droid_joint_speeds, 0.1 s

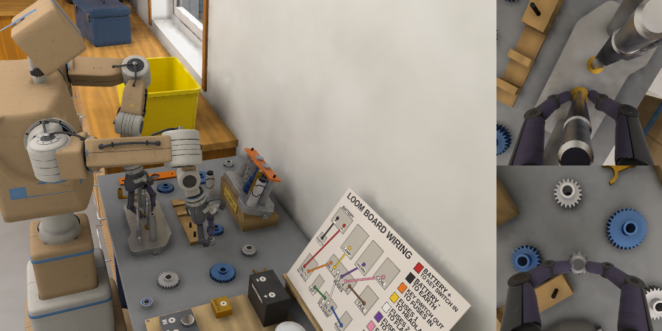R joints 95 15 -125 96 -63 -15 -68, 433 -224 904, 25 -16 -95, -53 -85 0, 19, tips 0 -20 130, 0 16 131. L joints 94 -10 -121 109 -49 -20 -126, 274 -16 903, 15 -24 -96, -87 -50 -1, 24, tips 0 21 146, 0 -20 146. Torso joints 588. Base. Camera 51 -1301 1865, 36 78 -51, 92 -38 7

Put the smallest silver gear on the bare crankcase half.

[0.00, 0.00, 0.00, -0.01, 0.00, 0.00, 0.00, 0.96, 0.000, 0.000, 0.000, 0.000, 0.000, 0.000, -0.02, 0.00, -0.01, -0.06, 0.02, 0.02, -0.05, 0.93, 0.000, 0.000, 0.000, 0.000, 0.000, 0.000, 0.000, 0.000, 0.000, 0.00]
